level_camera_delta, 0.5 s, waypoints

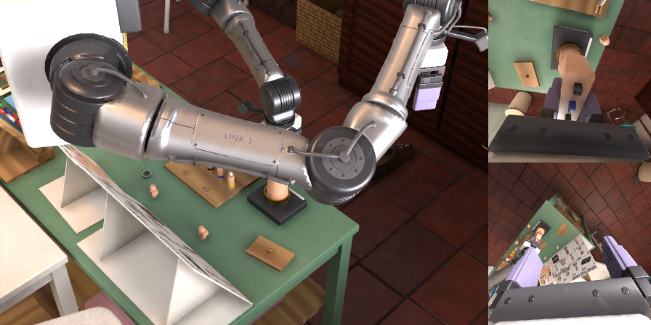R 290 791 1013, 0 100 0, 14 0 -99, 94. L 64 1172 1244, 0 100 0, 73 0 68, 27. Camera 1350, -1 69 72, 100 2 0

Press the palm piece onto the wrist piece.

R500500500 L500506500500500500473
